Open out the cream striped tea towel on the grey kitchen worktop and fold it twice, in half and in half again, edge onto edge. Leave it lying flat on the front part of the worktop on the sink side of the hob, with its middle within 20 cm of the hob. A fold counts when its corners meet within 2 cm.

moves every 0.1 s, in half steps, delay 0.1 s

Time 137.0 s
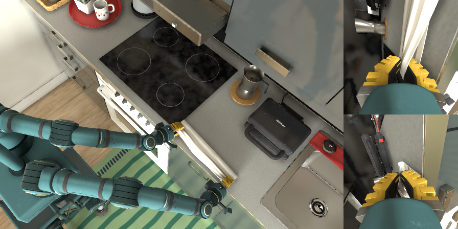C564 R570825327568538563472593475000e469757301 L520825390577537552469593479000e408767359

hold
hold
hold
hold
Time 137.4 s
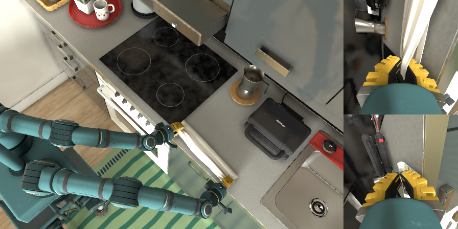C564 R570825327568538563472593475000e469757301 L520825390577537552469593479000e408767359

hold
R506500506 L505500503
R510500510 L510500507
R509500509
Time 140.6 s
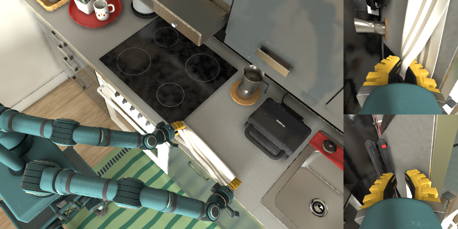C564 R577824322568538563472592474020e471764302 L521825391577537552469593479000e409768361

R483496459490508510540
R473496461489508512500
R473502470488508514500
R480512487488504514500
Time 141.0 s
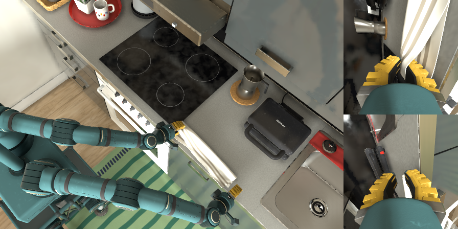C564 R575823314568546557465589471020e470759301 L521825391577537552469593479000e409768361

R484520505488502514500
R487522511491500513500
R493516510493500510500
hold
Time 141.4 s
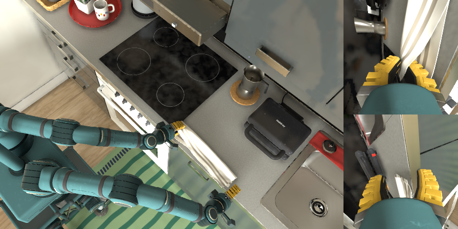C564 R571826313564557552456582465061e469755303 L521825391577538552469593479000e409768361

R498502504
hold
hold
hold
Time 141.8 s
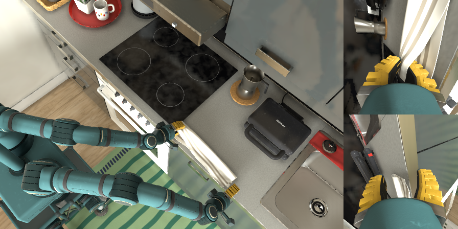C564 R571827314563559551454581463061e469755304 L521825391577537552469593479000e409768361

hold
hold
hold
hold
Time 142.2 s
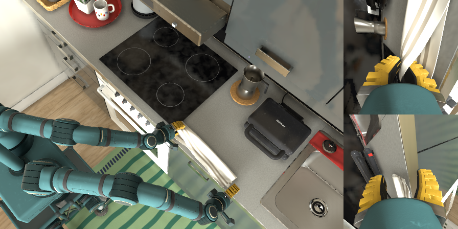C564 R571827314563559551454581463061e469755304 L521825391577538552469593479000e409768361

hold
hold
hold
hold
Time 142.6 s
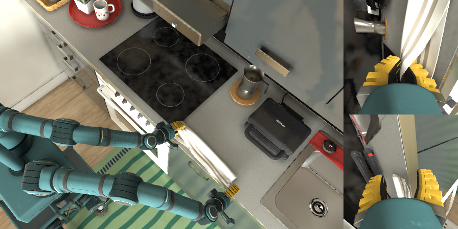C564 R571827314563559551454581463061e469755304 L521825391577537552469593479000e409768361

hold
hold
hold
hold
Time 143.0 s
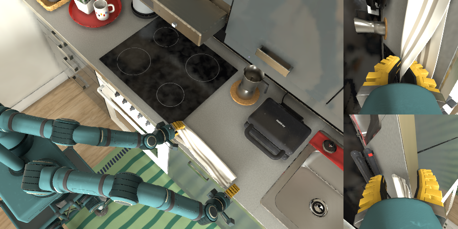C564 R571827314563559551454581463061e469755304 L521825391577537552469593479000e409768361

hold
hold
hold
hold
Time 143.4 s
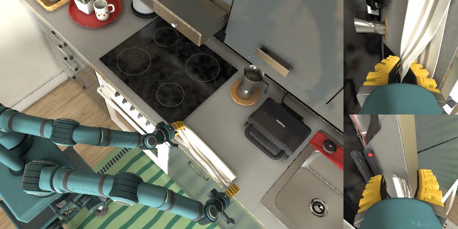C564 R571827314563559551454581463061e469755304 L521825391577537552469593479000e409768361

hold
hold
hold
hold
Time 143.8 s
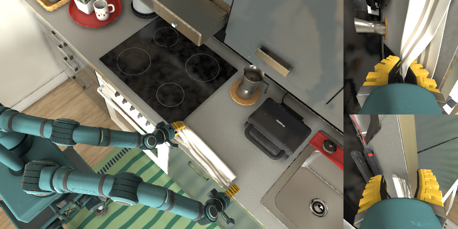C564 R571827314563559551454581463061e469755304 L521825391577537552469593479000e409768361

hold
hold
hold
hold
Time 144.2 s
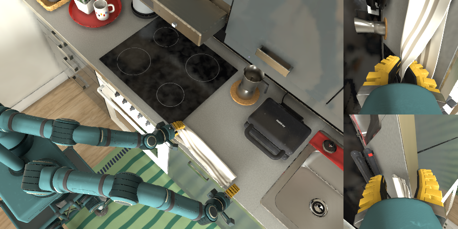C564 R571827314563559551454581463061e469755304 L521825391577538552469593479000e409768361

hold
hold
hold
hold
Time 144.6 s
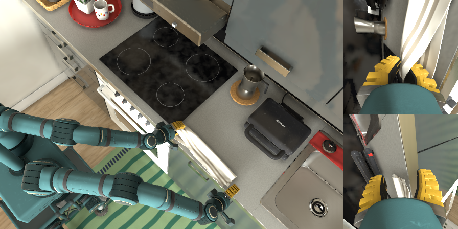C564 R571827314563559551454581463061e469755304 L521825391577537552469593479000e409768361

hold
hold
hold
hold
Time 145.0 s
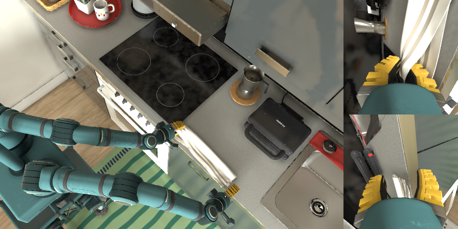C564 R571827314563559551454581463061e469755304 L521825391577537552469593479000e409768361

hold
R494504506
R489510512499500502500
R481516522498500504500
R476520528
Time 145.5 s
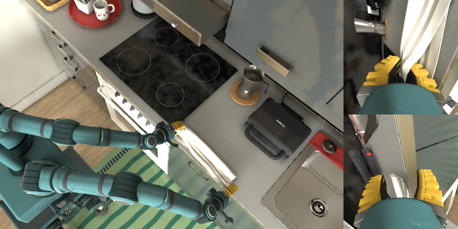C564 R569829315563559550454580463061e469754304 L521825391577537552469593479000e409768361

R472524530498500504500
R473526529
R479526523497500501500
R482526517
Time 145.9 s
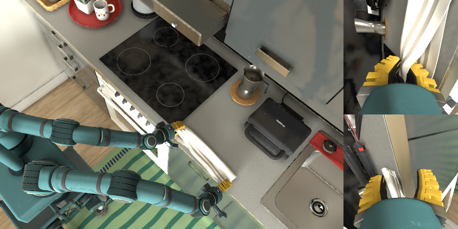C564 R564833321562561550452579462061e468751305 L521825391577537552469593479000e409768361

R486522513
R491516509
R495510504
hold
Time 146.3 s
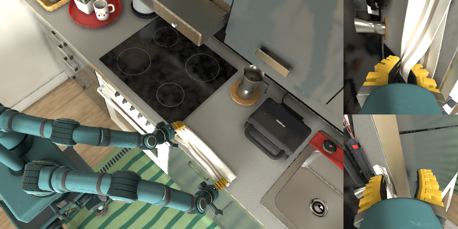C564 R562837324562561549452579462061e468752305 L521825391577537552469593479000e409768361

hold
hold
hold
hold
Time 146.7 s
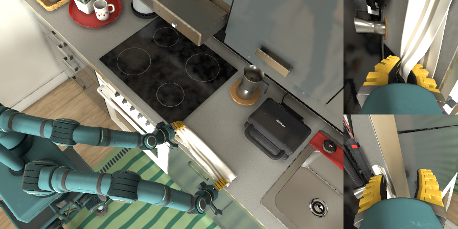C564 R561838324562561549452579462061e468752305 L521825391577537552469593479000e409768361

hold
R500502500
R500506500
R500512500
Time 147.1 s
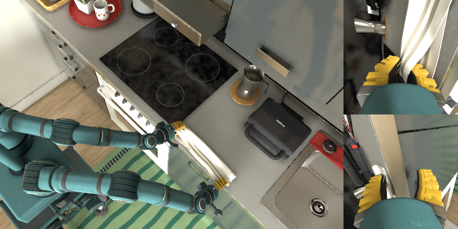C564 R561838324562561549452579461061e468752305 L521825391577537552469593479000e409768361

R500512500
R498512499
R500500500
hold
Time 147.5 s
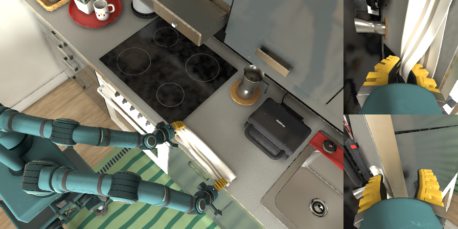C564 R561839323562561549453579462063e469753305 L521825391577537552469593479000e409768361

hold
hold
hold
hold
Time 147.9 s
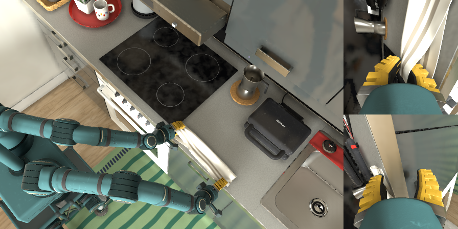C564 R561839324562561549452579462061e469753305 L521825391577537552469593479000e409768361

hold
hold
hold
R497500496
R492500494
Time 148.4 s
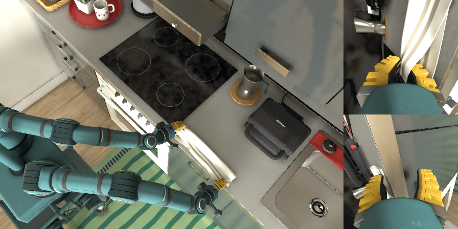C564 R561839324562561549452579462062e469753305 L521825391577537552469593479000e409768361

R488500489
R485500485
R487502486
R491502491
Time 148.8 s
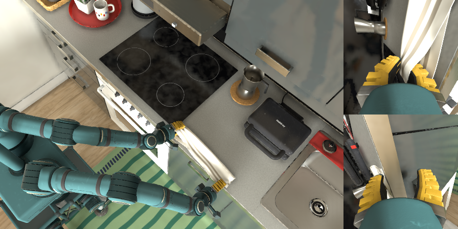C564 R559839321562561549452579462061e468751303 L521825391577537552469593479000e409768361

hold
hold
hold
hold
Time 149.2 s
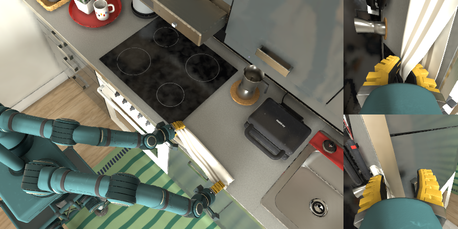C564 R558839320562561549452579462062e467751302 L521825391577537552469593479000e409768361

hold
hold
hold
R498500499
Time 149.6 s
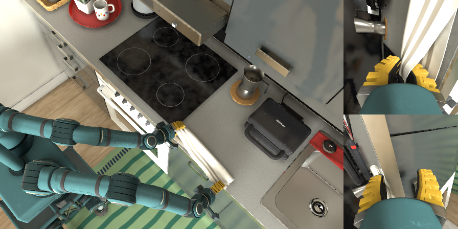C564 R558839320562561549452579462062e467751302 L521825391577537552469593479000e409768361

hold
hold
hold
hold
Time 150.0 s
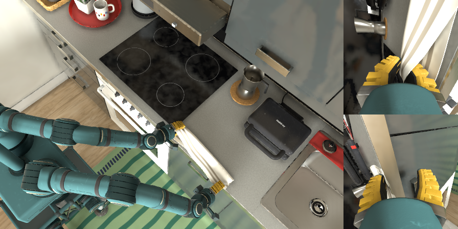C564 R558839320562561549452579462061e467750302 L521825391577537552469593479000e409768361

hold
hold
hold
hold
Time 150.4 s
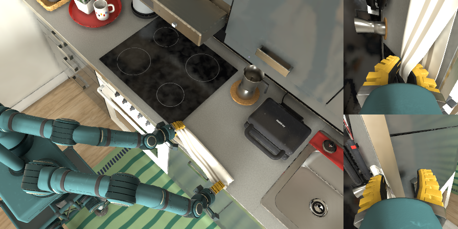C564 R558839320562561549452579462061e467750302 L521825391577537552469593479000e409768361

hold
hold
hold
hold
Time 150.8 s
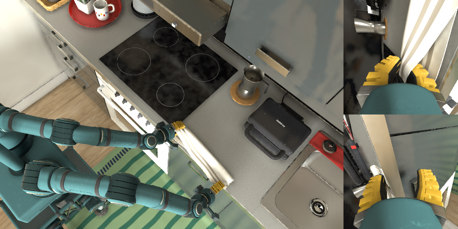C564 R558839320562561549452579462061e467750302 L521825391577537552469593479000e409768361

hold
hold
hold
hold
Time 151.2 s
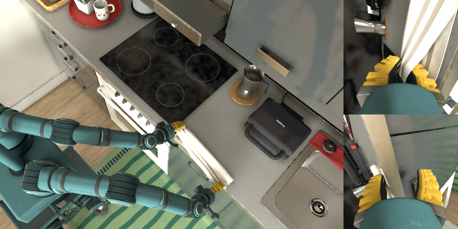C564 R558839320562561549452579462061e467750302 L521825391577537552469593479000e409768361

hold
hold
hold
hold
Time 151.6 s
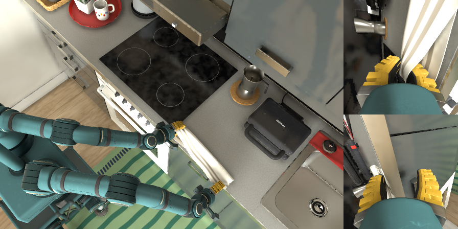C564 R558839320562561549452579462061e467750302 L521825391577537552469593479000e409768361

hold
hold
hold
hold
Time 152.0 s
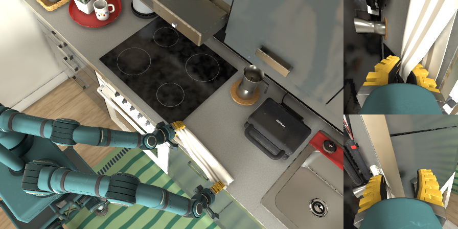C564 R558839320562561549452579462061e467750302 L521825391577537552469593479000e409768361

hold
hold
hold
hold
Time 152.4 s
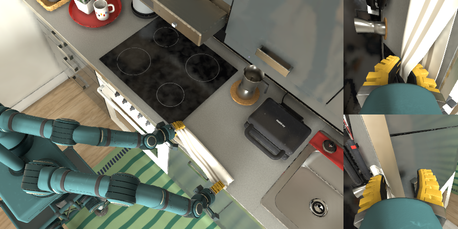C564 R558839320562561549452579462061e467750302 L521825391577537552469593479000e409768361

hold
hold
hold
hold
hold
